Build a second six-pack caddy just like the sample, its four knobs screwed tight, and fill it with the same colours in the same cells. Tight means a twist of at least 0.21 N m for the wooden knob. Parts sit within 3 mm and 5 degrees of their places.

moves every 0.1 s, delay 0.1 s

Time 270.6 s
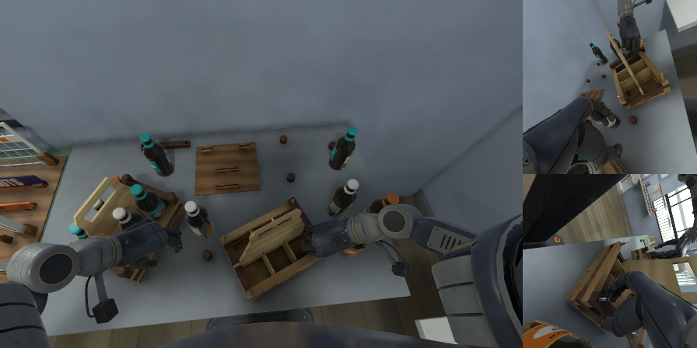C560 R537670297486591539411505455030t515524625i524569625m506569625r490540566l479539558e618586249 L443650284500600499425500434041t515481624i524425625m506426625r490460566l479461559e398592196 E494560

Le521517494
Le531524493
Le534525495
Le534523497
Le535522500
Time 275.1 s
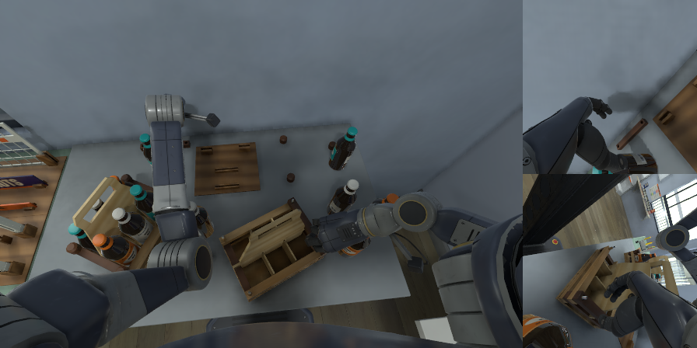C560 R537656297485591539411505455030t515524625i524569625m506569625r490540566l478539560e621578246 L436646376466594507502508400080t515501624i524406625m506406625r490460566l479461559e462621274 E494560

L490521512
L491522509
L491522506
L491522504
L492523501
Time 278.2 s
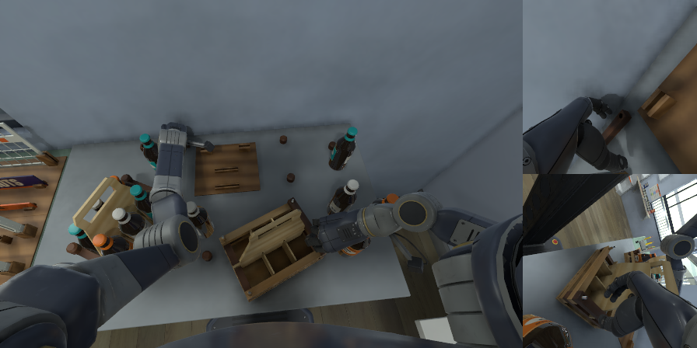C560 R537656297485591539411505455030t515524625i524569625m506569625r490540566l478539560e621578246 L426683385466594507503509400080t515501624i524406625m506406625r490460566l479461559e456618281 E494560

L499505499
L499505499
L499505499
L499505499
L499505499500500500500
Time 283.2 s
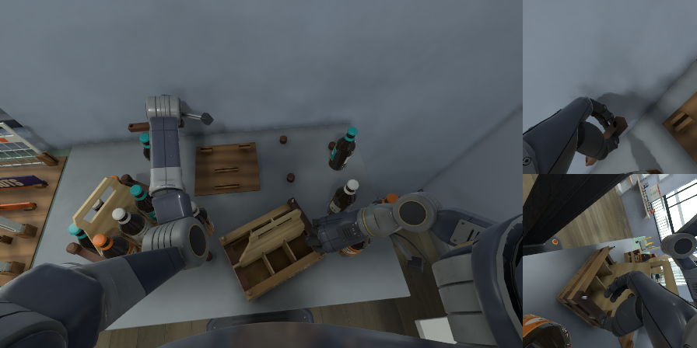C560 R537656297485591539411505455030t515524625i524569625m506569625r490540566l478539560e621578246 L429652385465594507503509400015t516467623i524437624m506436625r490458556l478458551e460618280 E494560

L504475497
L504474497
L505474496
L506478491500501500500
L507483485500503500500i499507499m500509496
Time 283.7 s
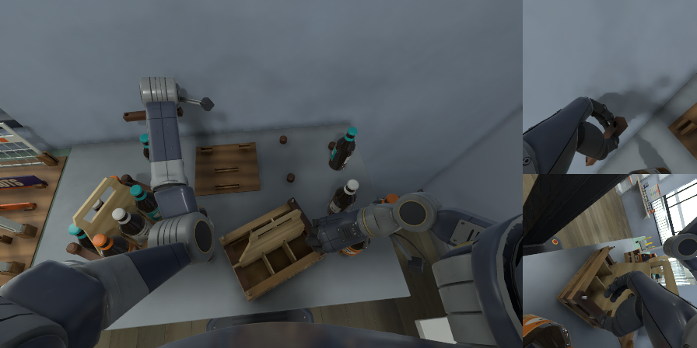C560 R537656297485591539411505455030t515524625i524569625m506569625r490540566l478539560e621578246 L433639384466594507503509400015t516467623i524437624m506436625r490458556l478458551e463616282 E494560

L508490479499506500500
L509494475499508500500
L508497471500509500500
L508499470500509500500
L509499470500509500500
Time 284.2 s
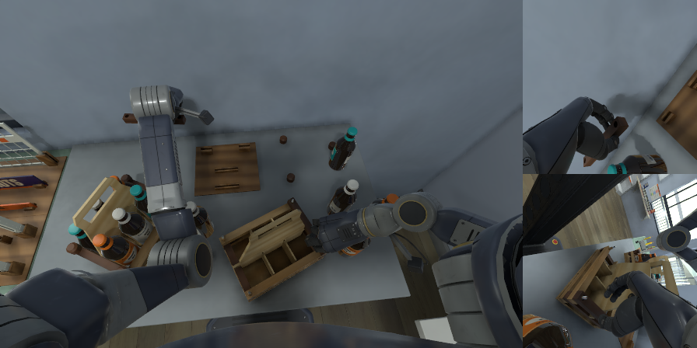C560 R537656297485591539411505455030t515524625i524569625m506569625r490540566l478539560e621578246 L437635371466593512490509401015t516467623i524437625m506436625r490458556l478458551e462621273 E494560

L510499469499509500500
L509499468499509500500
L509499468500509499500
L510498469500509499500
L510498469499509500500
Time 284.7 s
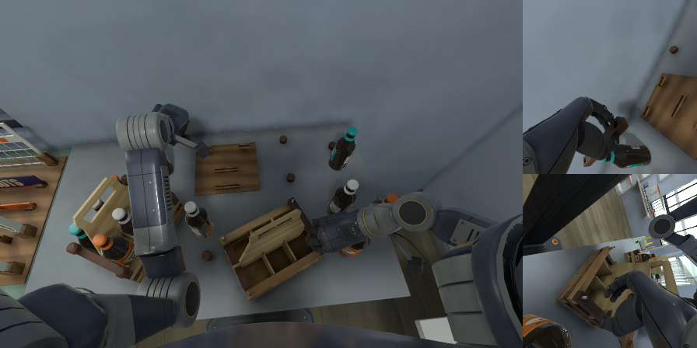C560 R537656297485591539411505455030t515524625i524569625m506569625r490540566l478539560e621578246 L443634355469593518473509404015t516467623i524437625m506436625r490458556l478458551e457627258 E494560

L510498468499509500500
L510498467499509500500
L510498468499509500500
L510498468500510499500
L510498468500510499500
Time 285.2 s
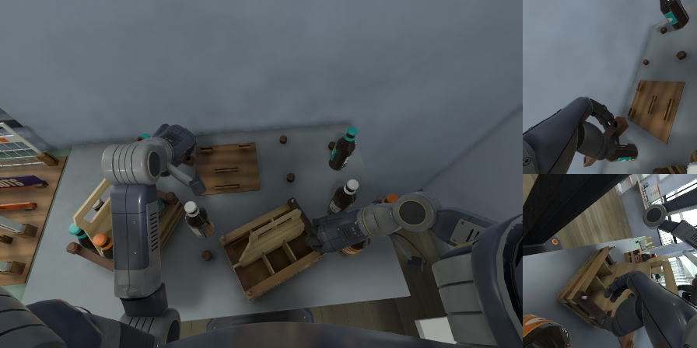C560 R537656297485591539411505455030t515524625i524569625m506569625r490540566l478539560e621578247 L450633336473594523454508411015t516467623i524437625m506436625r490458556l478458551e448630240 E494560

L511498468499509500500
L511499468499509500500
L510500468500509500500
L509500469500509500500
L510501469500509500500e474490470
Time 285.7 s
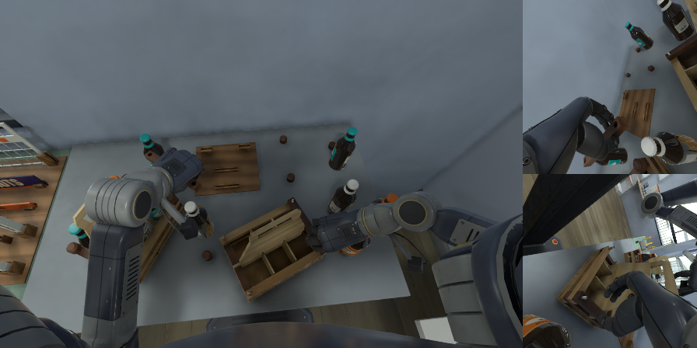C560 R537656297485591539411505455030t515524625i524569625m506569625r490540566l478539560e621578247 L456632320477594527439508421015t516467623i524437625m506436625r490458556l478458551e437628224 E494560

L510503469502509501500
L510504469503508503500
L510504469504508503500
L510505470505507503500
L510506470505507504500
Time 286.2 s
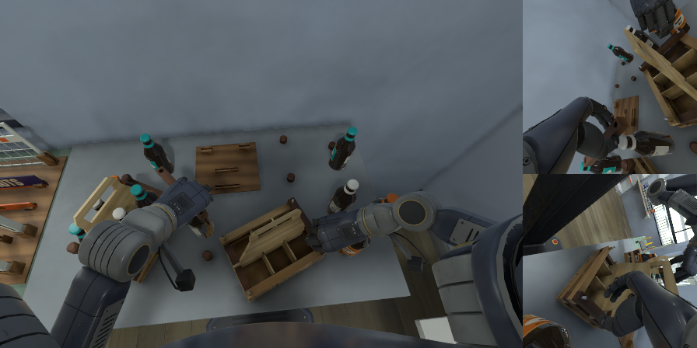C560 R537656297485591539411505455030t515524625i524569625m506569625r490540566l478539560e621578247 L462635304478591536428509432015t516467623i524437625m506436625r490458556l478458551e420616205 E494560

L510507470505507504500
L510507471505507503500
L510507472505507503500
L510506474505507504500
L510506475505507503500
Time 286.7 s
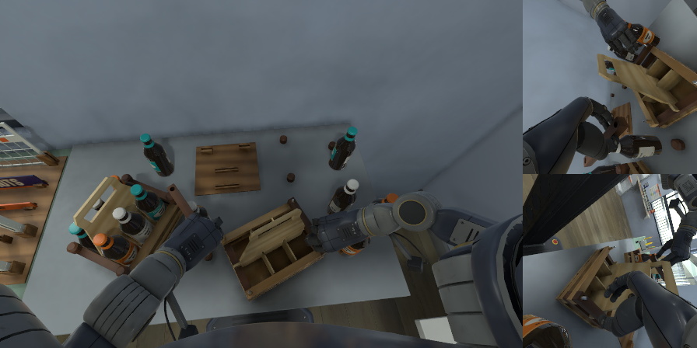C560 R537656297485591539411505455030t515524625i524569625m506569625r490540566l478539560e621578247 L467638290477585546419510442015t516467623i524437625m506437625r490458556l478458551e412601192 E494560

L511507476503506502500
L512508477501504501500
L512510480500503501500
L511511482500503501500
L512511483
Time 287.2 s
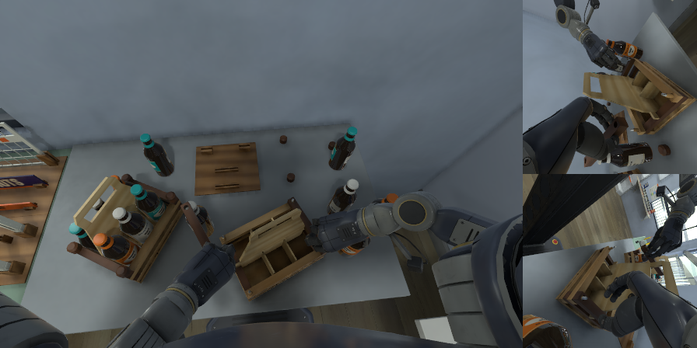C560 R537656297486591539411505455030t515524625i524569625m506569625r490540566l478539560e621578247 L474642278478583552414509449015t516467623i524437625m506437625r490458556l478458551e415587180 E494560

L513510483500502500500
L513510484499503500500
L512509487e505497497
L510509491497501498500e497506503
L509508495495501497500
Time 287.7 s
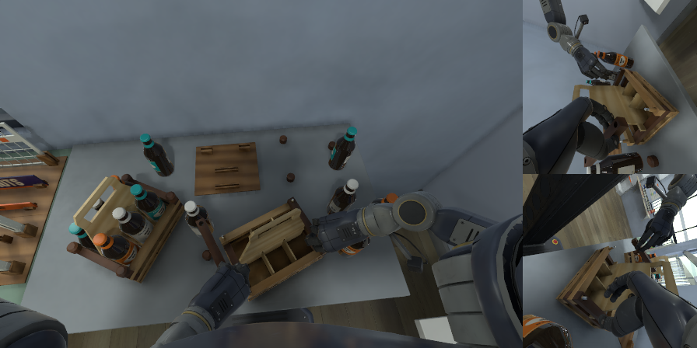C560 R537656297485591539411505455030t515524625i524569625m506569625r490540566l478539560e621578247 L481648270480584551412508452015t516467623i524437625m506437625r490458556l478458551e422583175 E494560

L508508499493501496500
L508508501492500496500
L508508502492500496500
L508509502492500496500
L507510502493500496500
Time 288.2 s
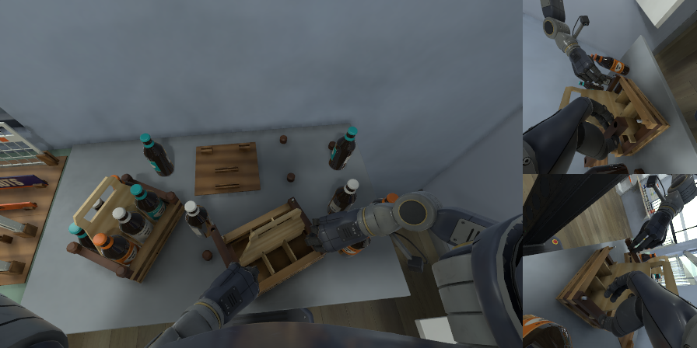C560 R537656297486591539411505455030t515524625i524569625m506569625r490540566l478539560e621578247 L487653270487591538413508452015t516467623i524437625m506437625r490458556l478458551e416595185 E494560

L505511501494500497500
L503514500497500498500
L501514499
L500508499
hold
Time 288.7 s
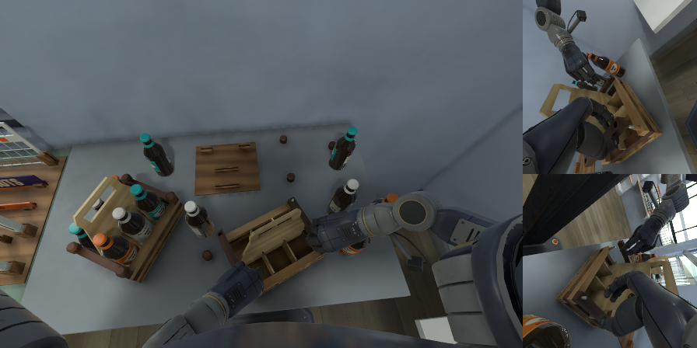C560 R537656297485591539411505455030t515524625i524569625m506569625r490540566l478539560e621578247 L489659270490594533413508451015t516467623i524437625m506437625r490458556l478458551e416600188 E494560

hold
L499502500501500501500
L500504500503501502500
L500505499504501503500
L500505499503501503500
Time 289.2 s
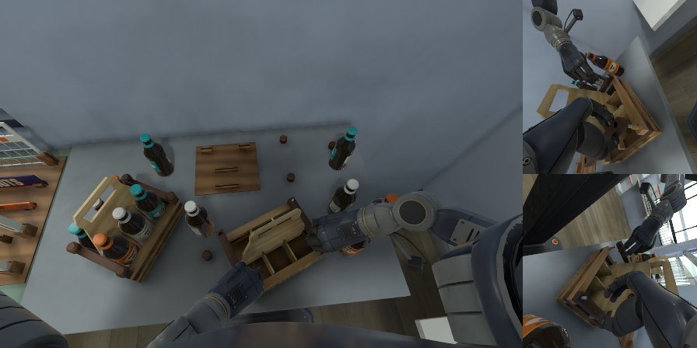C560 R537656297485591539411505455030t515524625i524569625m506569625r490540566l478539560e621578247 L489661270488593536412508452015t516467623i524437625m506437625r490458556l478458551e417600188 E494560

L500503500
L500501500501500500500
hold
hold
hold
L500501499501500501500
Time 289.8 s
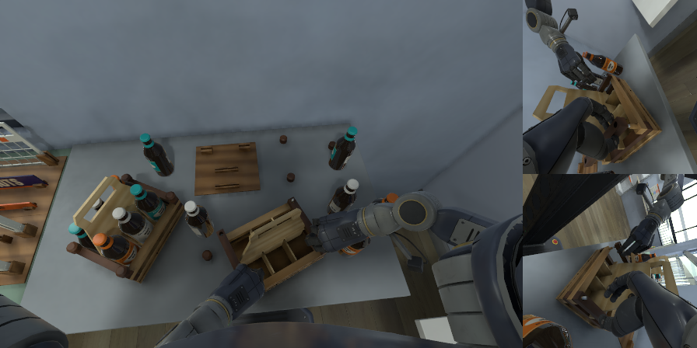C560 R537656297485591539411505455030t515524625i524569625m506569625r490540566l478539560e621578247 L489662270487591538412507453015t516467623i524437625m506437625r490458556l478458551e419599186 E494560

hold
L500502500
L500503501
L499503501
L499502500
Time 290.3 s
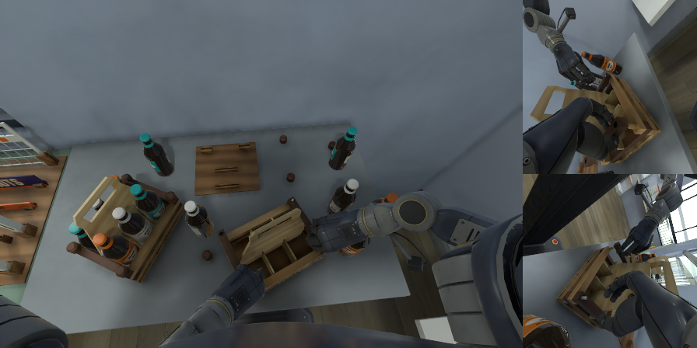C560 R537656297485591539411505455030t515524625i524569625m506569625r490540566l478539560e621578247 L489663270486591539412506453015t516467623i524437625m506437625r490458556l478458551e420599186 E494560

L499503499
L500503499
L500503499
L499502499
L499503500
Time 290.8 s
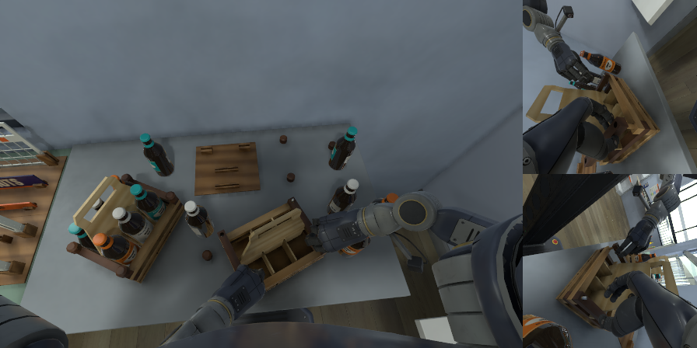C560 R537656297485591539411505455030t515524625i524569625m506569625r490540566l478539560e621578247 L489665270486591539412506453015t516467623i524437625m506437625r490458556l478458551e420600186 E494560

L499505499
L499505499
L499506499
L499506500
L500505501
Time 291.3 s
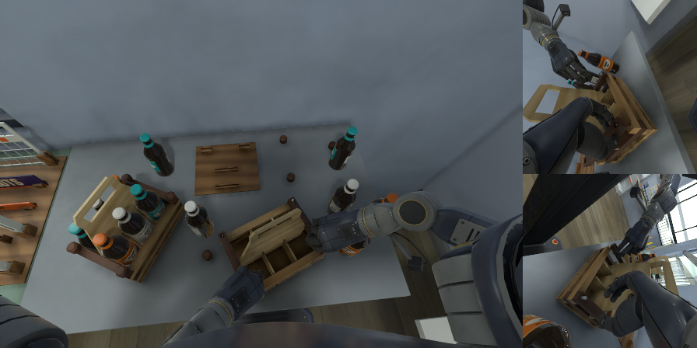C560 R537656297485591539411505455030t515524625i524569625m506569625r490540566l478539560e621578247 L489667270486591539412506453015t516467623i524437625m506437625r490458556l478458551e421600186 E494560

L500505500
L500505499
L500505500
L500505500
L499504500
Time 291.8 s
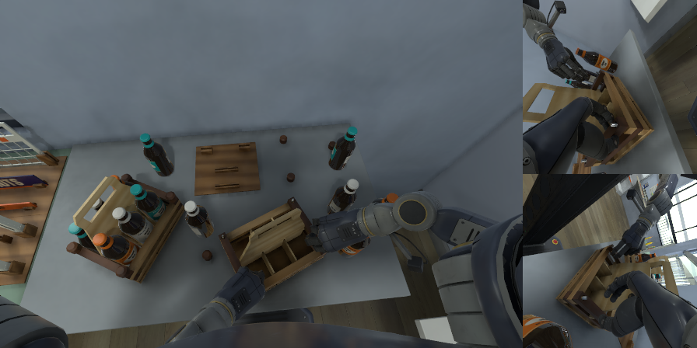C560 R537656297485591539411505455030t515524625i524569625m506569625r490540566l478539560e621578247 L489670270486591539412506453015t516467623i524437625m506437625r490458556l478458551e421601186 E494560

L499500500
hold
L500500500
hold
hold
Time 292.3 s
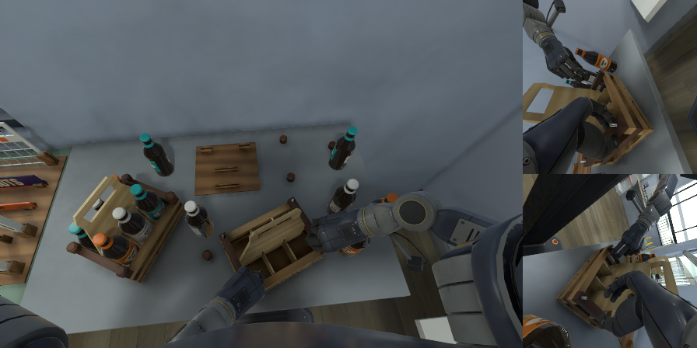C560 R537656297485591539411505455030t515524625i524569625m506569625r490540566l478539560e621578247 L489670270486591539412506453015t516467624i524437625m506437624r490458556l478458551e422601187 E494560

hold
Lt500487495i499506498m500508496
L499500499t500494498i499503499m500503498
Lt500501500i500499500m500499500
Lt500501500i500498500m500498500
Lt500503500i500497500m500497500
Lt500504500i500496500m500496500
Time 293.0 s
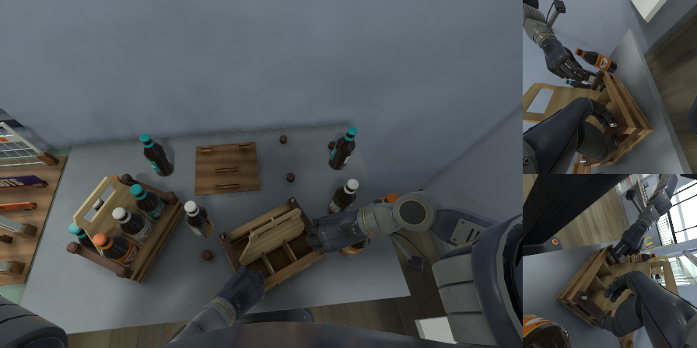C560 R537656297485591539411505455030t515524625i524569625m506569625r490540566l478539560e621578247 L489670270486591539412507453019t515469624i524435625m506435624r490458556l478458551e421601186 E494560

hold
Lt500503500r500500503l500501503
Lt500503500i500499500r500501504
Lt500503501i500499500m500500501r500502507l501502506
Ll500501503
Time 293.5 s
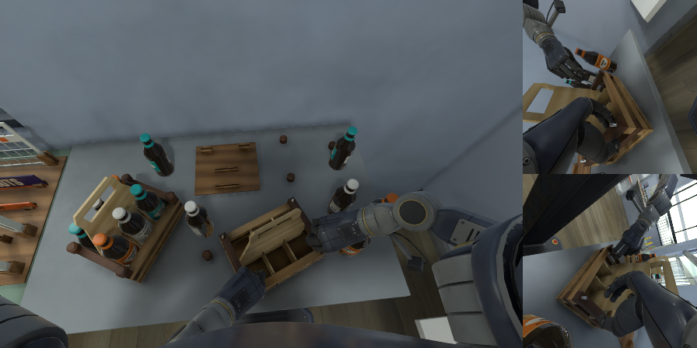C560 R537656297485591539411505455030t515524625i524569625m506569625r490540566l478539560e621578247 L489670270486591539412506453027t515474624i524432625m506431625r490458559l478459553e421601186 E494560

Lr500500504l500500503
Lr500500502l500500502
Lm500499500r500500503l501501503
L500492499
L499482499
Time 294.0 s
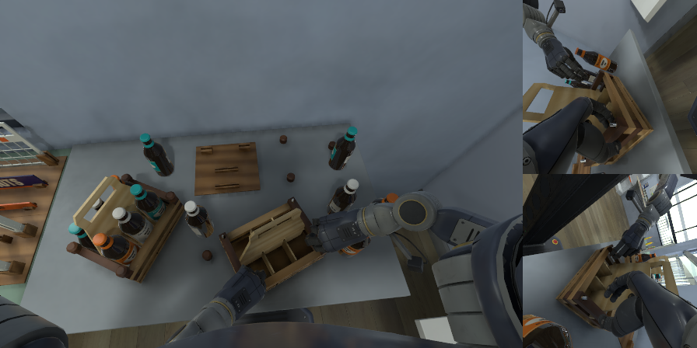C560 R537656297485591539411505455030t515524625i524569625m506569625r490540566l478539560e621578247 L489669270486591539412507453030t515476625i524431625m506431625r490460566l479461559e421601186 E494560

L497477499
L493477499499499500500
L486482497498495499500
L479489496496490498500
L474494497494486497500
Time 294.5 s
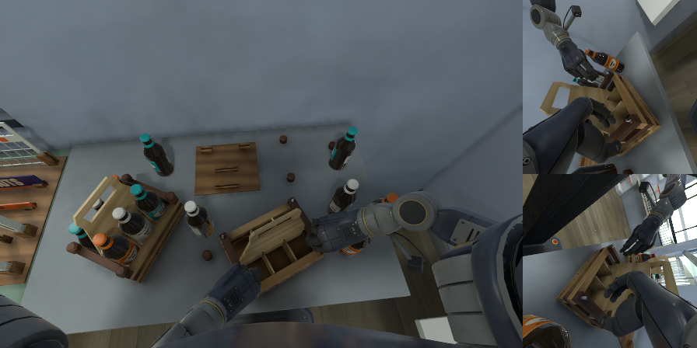C560 R537656297485591539411505455030t515524625i524569625m506569625r490540566l478539560e621578247 L485659269485592536415506448030t515476625i524431625m506430625r490460566l479461559e419596184 E494560

L472497499493485496500
L475498505494484495500
L480499513495484494500
L483499518495484493500
L484500519495485493500
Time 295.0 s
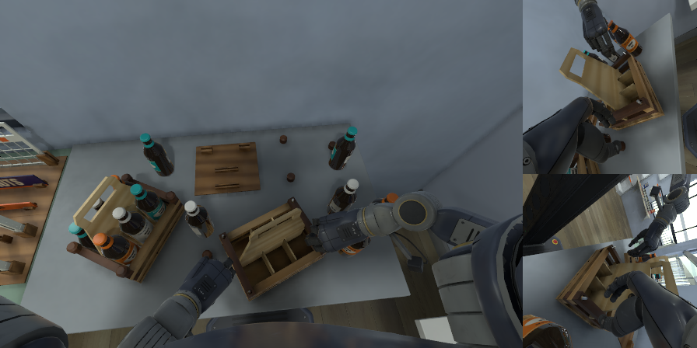C560 R537656297485591539411505455030t515524625i524569625m506569625r490540566l478539560e621578247 L472658272486597521434506425030t515476625i524431625m506430625r490460566l479461559e420590180 E494560

L485500518495486494500
L486499517496486495500
L486499515496487495500
L487500514496488495500
L489500513497489496500
